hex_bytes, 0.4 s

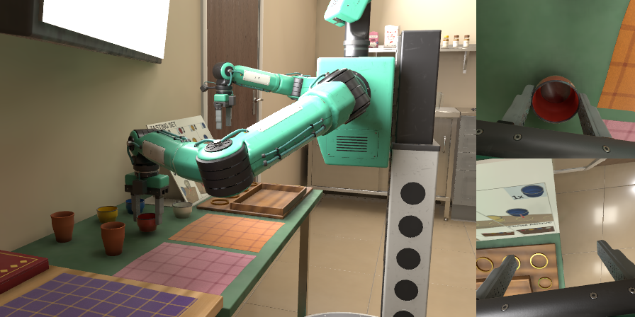R -55 190 1851, 0 100 0, 28 0 96, 110. L -242 382 1219, 0 100 1, 93 1 -38, 59. Base. Camera 423, 0 17 98, 100 -1 0

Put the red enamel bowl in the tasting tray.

800800800800800800000A3D88F54E7FC8049408BA800800800
